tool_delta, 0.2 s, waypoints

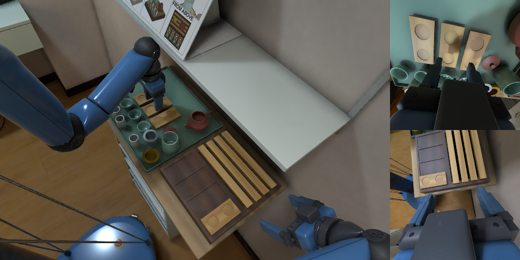R 239 614 181, -38 77 52, 81 -1 59, 94. L -114 707 603, 1 100 -1, 59 -1 -80, 55. Base. Camera 778, 4 83 56, 100 -5 0

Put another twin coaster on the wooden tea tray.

R500500500 L511455508501500500500
